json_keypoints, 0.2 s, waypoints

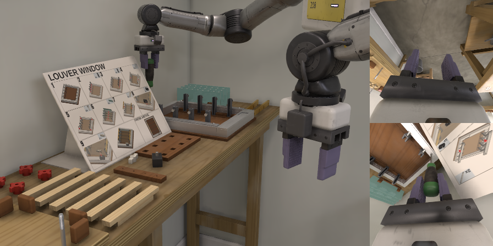R 499 -497 230, 2 2 -100, 90 43 3, 29. L 266 400 200, 0 1 -100, -57 82 0, 52. Base. Camera 527 1003 453, -10 -95 -28, -99 10 0
{"right": {"points": [496.8, -500.4, 350.3, 477.5, -507.9, 229.6, 521.4, -487.0, 231.1]}, "left": {"points": [265.6, 399.6, 320.1, 245.3, 429.7, 200.3, 286.6, 371.0, 200.0]}, "base": [0.0, 0.0, 0.000]}

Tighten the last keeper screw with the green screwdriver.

{"right": {"points": [496.9, -498.4, 346.8, 480.3, -497.4, 226.3, 519.7, -495.7, 227.4]}, "left": {"points": [265.5, 399.8, 320.3, 245.2, 430.0, 200.4, 286.5, 371.3, 200.1]}, "base": [0.1, 0.2, 0.000]}
